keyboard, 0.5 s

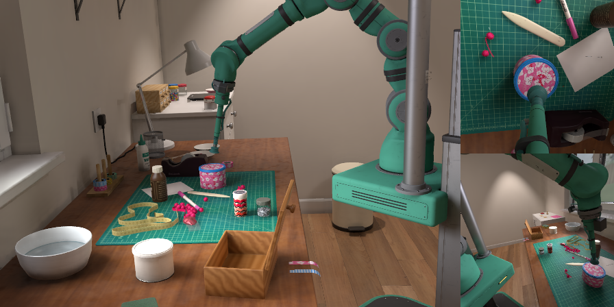R -74 420 1675, -20 98 6, -97 -19 -14, 0. Camera 535, -1 25 97, 100 5 0

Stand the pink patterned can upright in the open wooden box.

> a9 f40 s4 k3 l10
